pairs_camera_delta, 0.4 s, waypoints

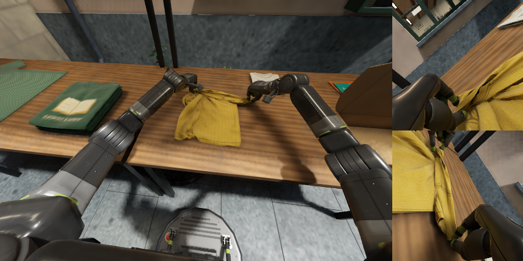R 284 -158 683, 4 40 92, -61 -72 34, 0, tips 13 41 124, 16 54 126, 6 44 65, -10 42 58, -22 41 52. L -10 -225 729, 14 31 94, -34 91 -25, 0, tips 17 -37 124, 17 -54 126, 6 -44 65, -10 -41 58, -22 -41 52. Base. Camera 1293, -1 -61 -79

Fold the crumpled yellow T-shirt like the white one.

R: position x=+2 y=+1 z=+1 rotation rx=-0.1 ry=+0.3 rz=-0.2 grip=+26 thumb thumb_x=+1 thumb_y=-21 thumb_z=+0 index index_x=-2 index_y=+20 index_z=-1 middle middle_x=+0 middle_y=-1 middle_z=+7 ring ring_x=+1 ring_y=-2 ring_z=+7 little little_x=+1 little_y=-2 little_z=+6 | L: position x=-2 y=+1 z=+2 rotation rx=-0.2 ry=-0.3 rz=-0.1 grip=+29 thumb thumb_x=-2 thumb_y=+19 thumb_z=+0 index index_x=-2 index_y=-22 index_z=-1 middle middle_x=+0 middle_y=+1 middle_z=+7 ring ring_x=+0 ring_y=+1 ring_z=+6 little little_x=+1 little_y=+2 little_z=+7 | base forward=+0 left=+0 turn_left=+0.0
